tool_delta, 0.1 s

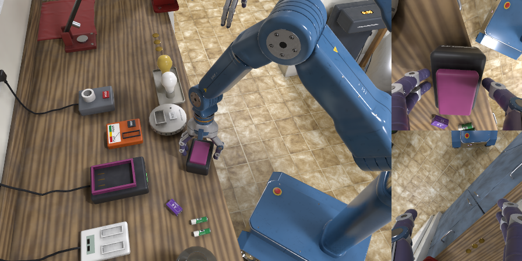R 154 646 1016, 0 100 0, -53 0 -85, 126, tips 0 -75 146, 12 74 147, -12 74 147. L 21 816 503, -4 99 -17, 98 0 -21, 84, tips 0 51 146, 12 -51 147, -12 -51 147. Camera 1760, 0 81 59, 100 -1 0

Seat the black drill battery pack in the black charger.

R500500500500500500500 L500500500500500500486t500494500i500511500m500511500
